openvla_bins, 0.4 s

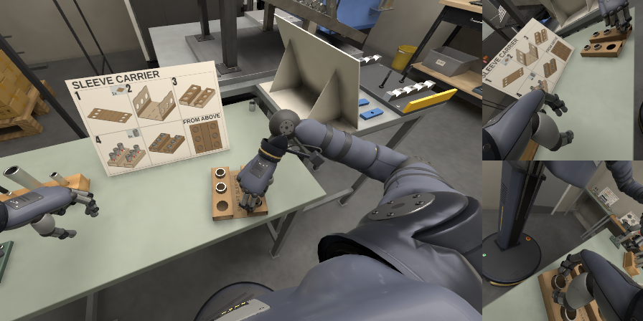R 44 110 544, 0 64 77, -66 58 -48, 35, tips 15 23 124, 23 73 125, 6 74 125, -10 43 55, -22 42 51. L -362 138 434, 0 64 77, -37 72 -59, 36, tips 15 -21 124, 24 -72 125, 6 -72 125, -10 -40 66, -21 -39 60. Base. Camera 534, 0 -64 -77

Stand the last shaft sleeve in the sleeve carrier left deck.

128 108 103 128 147 151 128 128 123 128 128 132 128 128 130 128 128 126 132 128 126 132 128 128 128 128 128 128 96 128 128 128 128 128 128 128 128 128 128 128 128 128 128 128 128 128 128
